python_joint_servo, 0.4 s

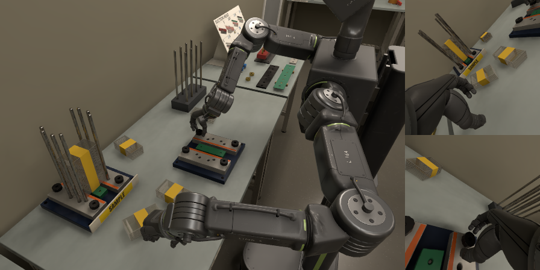R joints 105 -14 -119 87 76 -81 130, 468 117 59, 0 0 -100, 90 -44 0, 38, tips 13 14 104, 20 65 106, 5 65 105, -8 34 55, -18 33 49. L joints 107 115 -105 97 102 -60 -34, 338 586 101, 0 0 -100, -98 20 0, 43, tips 13 -11 104, 20 -67 105, 5 -67 105, -8 -34 55, -18 -32 50. Torso joints 714. Base. Camera 103 882 691, 33 -72 -61, -91 -42 1
right.servo_j([1.833, -0.247, -2.075, 1.519, 1.329, -1.412, 2.270])
right.gripper.move(0.038)
right.move_thumb(0.013, 0.014, 0.104)
right.move_index(0.020, 0.065, 0.106)
right.move_middle(0.005, 0.065, 0.105)
right.move_ring(-0.008, 0.034, 0.055)
right.move_little(-0.018, 0.033, 0.049)
left.servo_j([1.876, 2.003, -1.838, 1.686, 1.784, -1.040, -0.590])
left.gripper.move(0.043)
left.move_thumb(0.013, -0.011, 0.104)
left.move_index(0.020, -0.067, 0.105)
left.move_middle(0.005, -0.067, 0.105)
left.move_ring(-0.008, -0.034, 0.055)
left.move_little(-0.018, -0.032, 0.050)
torso.move(0.714)
base.move(0.000, 0.000, 0.000)

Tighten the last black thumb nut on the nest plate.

right.servo_j([1.906, -0.187, -2.045, 1.588, 1.358, -1.402, 2.231])
right.move_index(0.019, 0.065, 0.106)
right.move_little(-0.018, 0.032, 0.050)
left.servo_j([1.876, 2.003, -1.838, 1.687, 1.784, -1.038, -0.589])
left.move_thumb(0.013, -0.012, 0.104)
left.move_ring(-0.008, -0.033, 0.055)
